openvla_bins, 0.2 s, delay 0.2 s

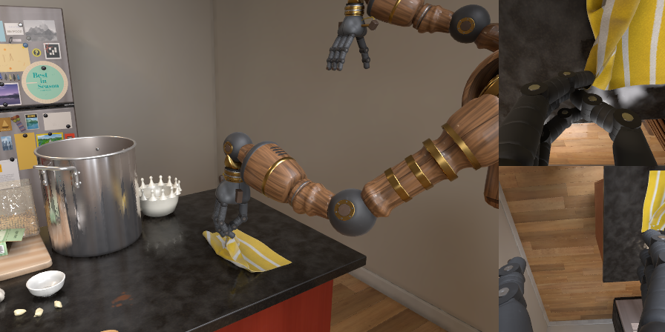R 324 -324 1289, 0 96 28, -83 16 -54, 126, tips 0 -75 145, 23 74 147, 0 74 147, -23 74 147. L -54 174 1094, -11 96 27, 94 1 35, 0, tips 0 -4 140, 23 3 142, 0 -17 149, -23 1 142. Camera 1514, 0 -96 -28

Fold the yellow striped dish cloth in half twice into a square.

127 128 128 128 128 128 255 128 128 128 128 128 128 128 128 128 128 128 128 122 147 129 130 129 125 0 128 128 128 128 128 128 128 128 128 128 128 128
